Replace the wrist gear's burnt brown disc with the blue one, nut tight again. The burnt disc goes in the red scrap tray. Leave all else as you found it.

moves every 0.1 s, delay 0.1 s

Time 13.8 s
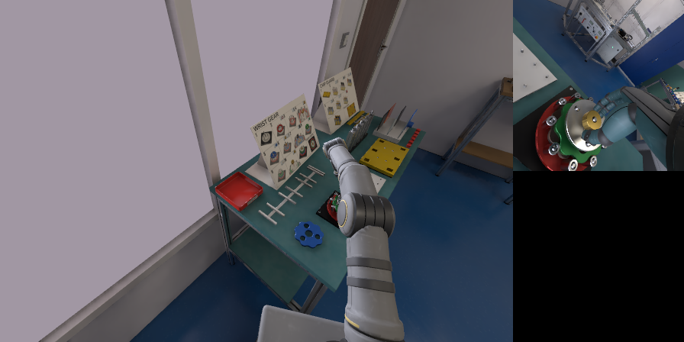C543 R584650372499600501576502435037t513514604i518564605m503564606e552588311

R501500500500499500500i500496500m500495500
R501500499500498500500t500504500i500496500m500496500
R500500499500496500500t500504500i500496500m501500500
R500500499500490500500t500502500i500499500m500499500
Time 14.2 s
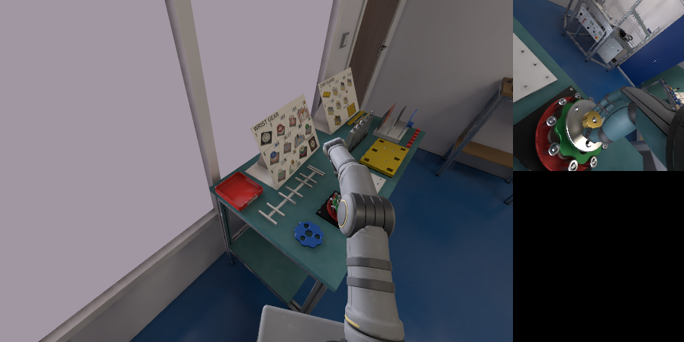C543 R584650372499600501576502435029t513518605i518560605m503559605e552588311

R501499500500470500500t500508498i500496499m500497499
R501499500500448500500t500514496i500492498m500495498e499450468
R501499499500431500500t500516496i500491498
R501498498500423500500t501516496i499491498m501494499
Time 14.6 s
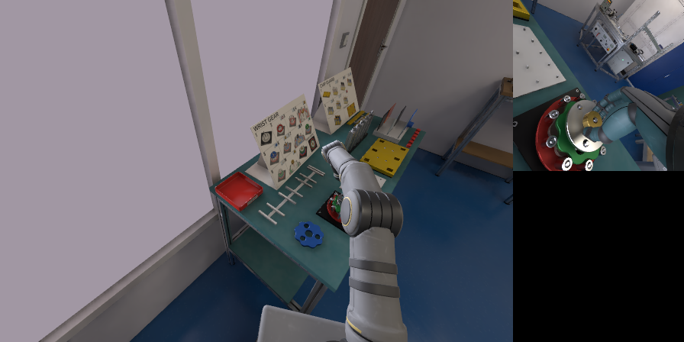C543 R585650372499600501590502457026t513520604i518559605m503558605e552580307

R500498498500419500500t501517496
R500498498500419500500
R501499498500422500500i500492498
R501500498500427500500
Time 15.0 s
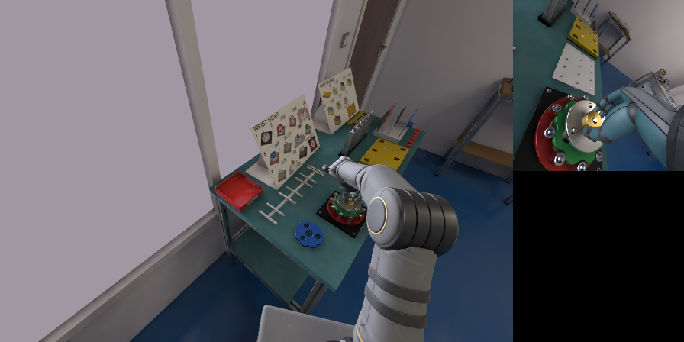C543 R585650372498600499592502540026t514519605i517558605m504557605e554564292

R501501499500431500500e554500468
R501501499501434500500t498515496i499490498m500494498
R501501500501435501500
R502499501502431501500
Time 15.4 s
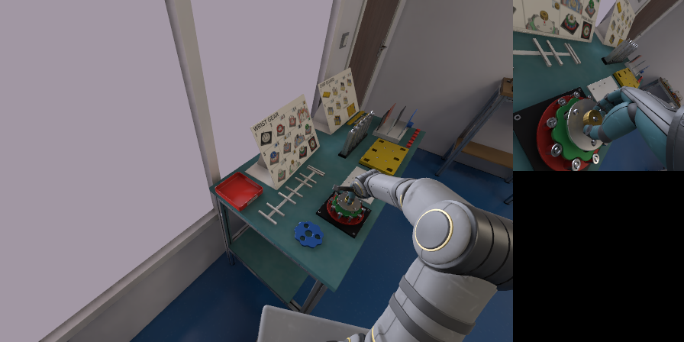C543 R585651372500600496537504593025t514522604i518560605m503559606e567562282

R503496502502427502500i500489498m501491498
R504496502502422503500
R505495501502420503500t502513496i500491498
R504496501502420503500
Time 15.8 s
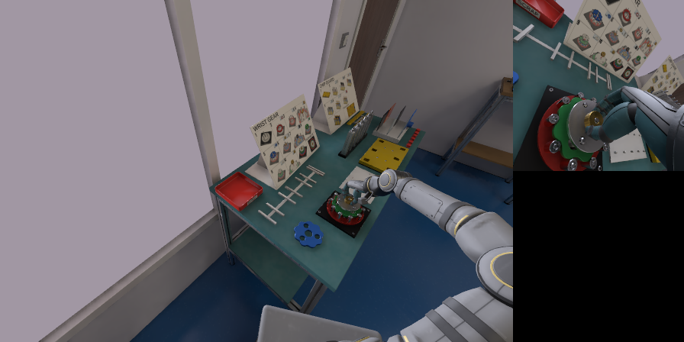C543 R585651372503600496461505592021t512522604i518555605m503555605e594582276

R503497500501423503500i499493498m500495498
R502498499500443503500t498514496
R501499499500466503500t496513496
Rt496515496i499489497m500494497
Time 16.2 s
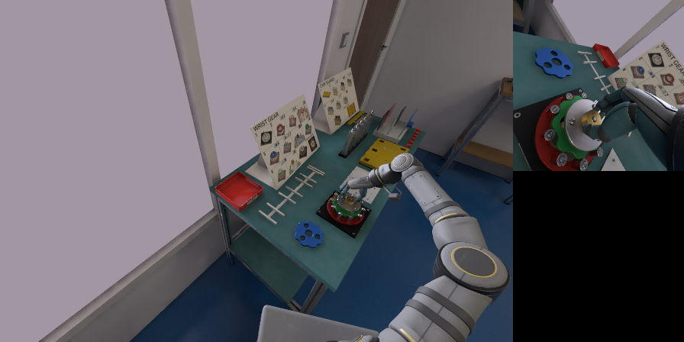C543 R586650373503600500406503535023t516522604i518558606m503556606e594601290

hold
Rm501492497
Rt497517495
Rt497514497i499490498m501494498
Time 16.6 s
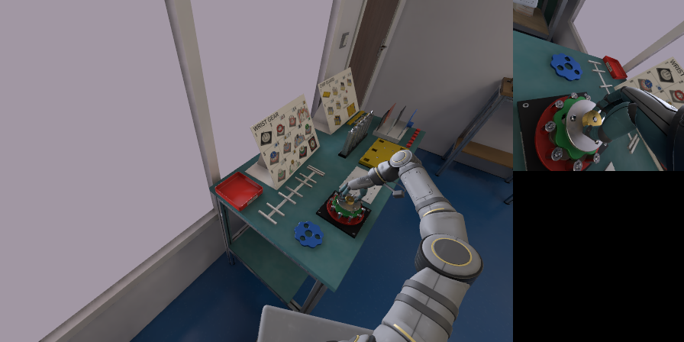C543 R586650373502600500402502522025t515521605i518559606m503557606e591604295

R501499500499501500500t499505499i500496499m500498499
R501499500499502500500t500499500i500501500m499500500
R501499500499504500500t500499500i500501500m499501500
R501499499500509501500t500498500i500502500m500502500
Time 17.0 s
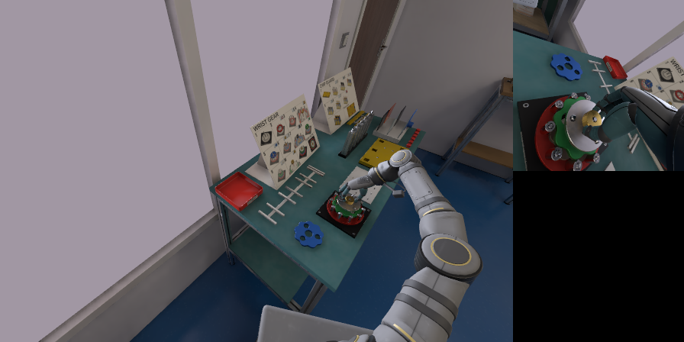C543 R586650373502600500403502523028t515519605i518560606m503558606e591603294

R501499500500528500500t500498500i500502500m500502500e520490470
R501499500500550500500t500495500i500505500m500506500
R501499499500568500500t499496500
R500499498501577501500t498497499i499501499m501503499
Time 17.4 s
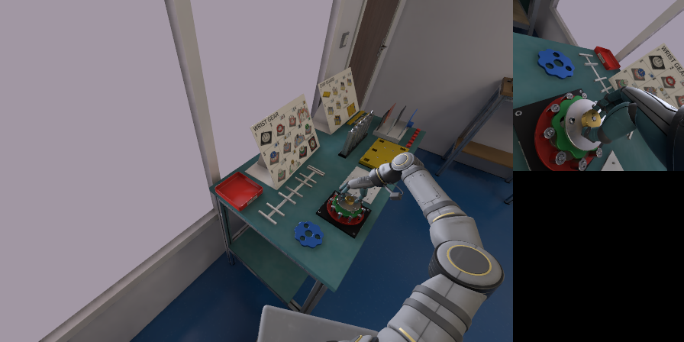C543 R586650373503600499411503545033t515517605i518563606m503561606e596600287

R498501497501580501500
R498503497501580501500t499500500
R500503497502576501500t499500500
R502499497503570500500
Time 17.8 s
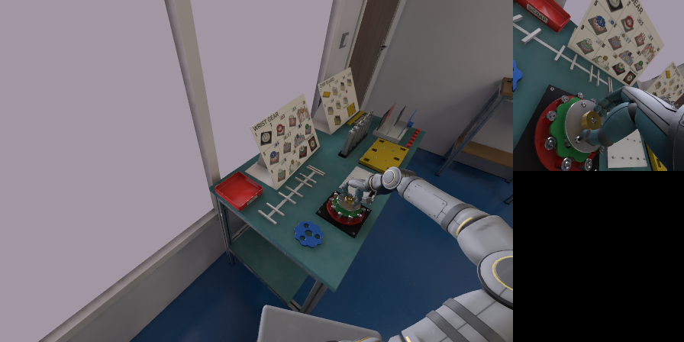C543 R585651373502600496475505597037t513514604i517564605m504564605e591578276

R505497498503567500500i500501501
R505496499502568500500e424479527
R505495501502572499500e443496528
R504496501502576498500m499501501e460509533
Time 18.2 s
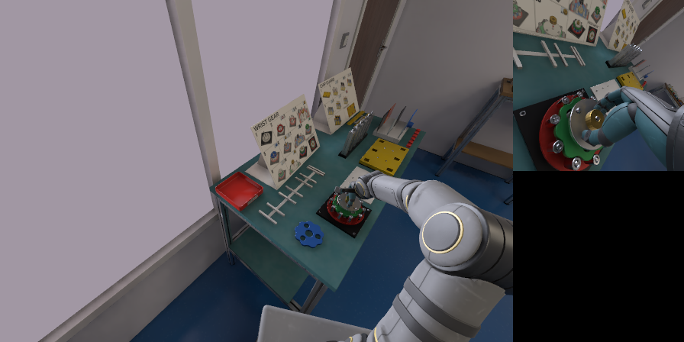C543 R585651371498600497547504588037t513514604i518563605m504564605e564562283

R503496502501580497500e472522539
R501497501500581497500e481533546
R500498501500582497500m500499500
R498499500499581498500
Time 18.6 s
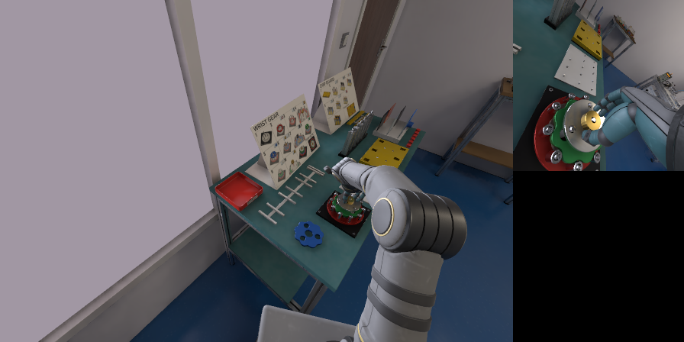C543 R586650372497600500597503524038t513514604i518564606m503565606e554566294

R497500500499577498500
R496501499499557499500
R496501498499534500500
R497500498499515500500
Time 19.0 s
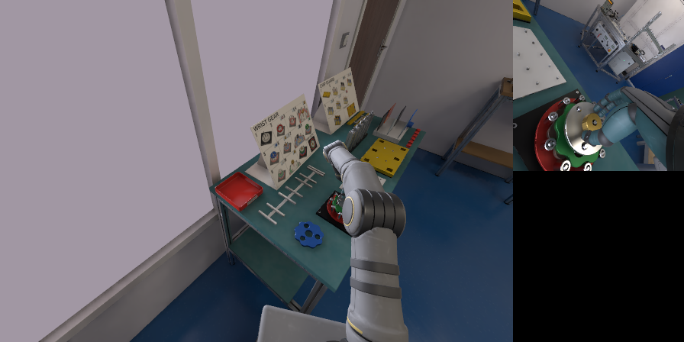C543 R585650372499600502583502445038t513514604i518564606m503564606e552584309

hold
hold
hold
R501500500t500502501i500497500m500497500
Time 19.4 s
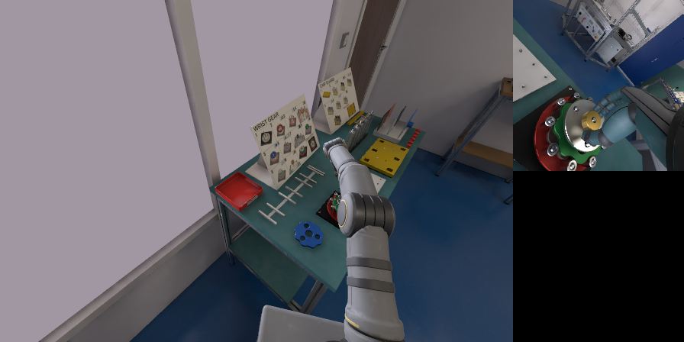C543 R584650372499600501575501434038t513514604i518564606m503564606e552588311

R501500500500499500500t500505501i500494500m500494500
Rt500505500i500494500
R501499500500498500500t500506500i500494500m500495500
R501499500500496500500t500503499i500497499m500499499
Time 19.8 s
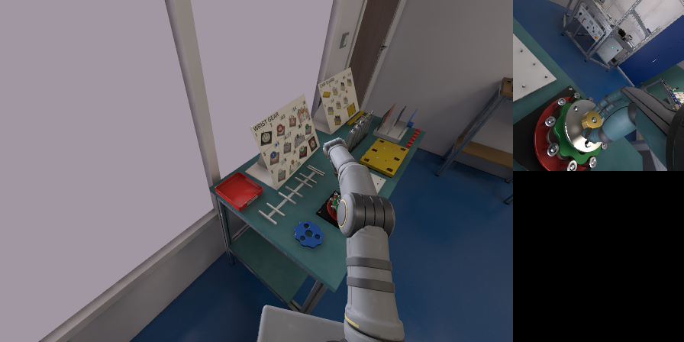C543 R584650372499600501576501435029t513518605i518559606m503558606e552588311

R500499500500490500500t501509498i500494498m500498499
R501499501500470500500t501515496i500490497m500496498
R501499501500448500500t501517495i500489497e498450468
R501498500500431500500i499489497m501495498
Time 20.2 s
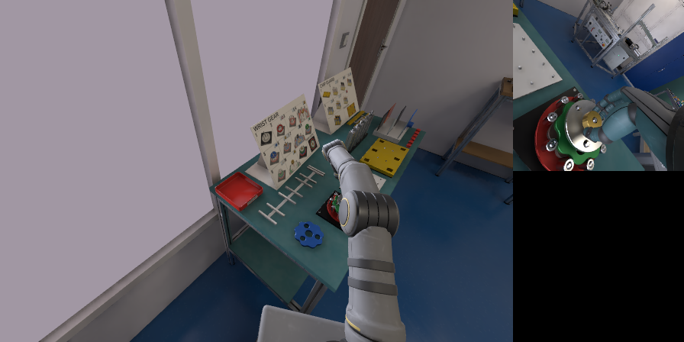C543 R585650372499600501586501449026t513520604i518558605m503557605e552585309

R501498499500422500500
R500498499500419500500t503517496m501496499
R500499498500419500500
R500499498500423500500
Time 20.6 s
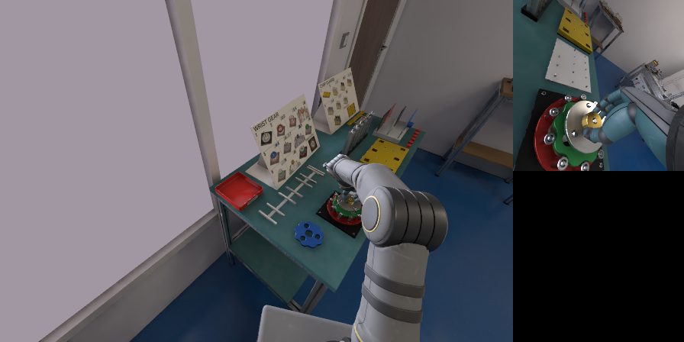C543 R585650372499600499596502529026t513518604i517557605m504556604e553567296

R500500498500427501500
R500500498500431501500e554499467
R501501499501434500500t498515496i500488497m500495499
R501500500501435500500
